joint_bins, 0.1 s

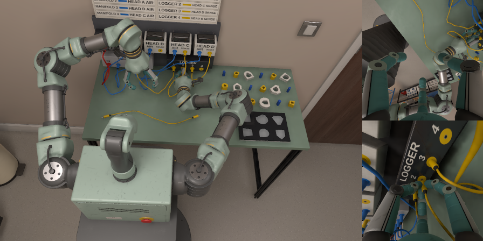R joints 87 31 -123 98 12 -75 -33, 706 -168 933, 97 5 -23, -23 7 -97, 6, tips 0 -9 146, 12 7 147, -10 5 147. L joints 109 15 -73 93 -111 123 42, 436 -13 1170, 0 -18 -98, 100 0 0, 75, tips 0 45 147, 40 -23 147, -39 -22 147. Torso joints 352. Base. Camera -284 -134 2035, 53 -3 -85, 2 -100 5

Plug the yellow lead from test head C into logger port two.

128 127 128 126 128 130 128 0 128 129 128 127 127 127 130 127 127 128 128 128 128 128 128 128 134 128 128 128 128 128 128 128 128 128 128 128 128 128
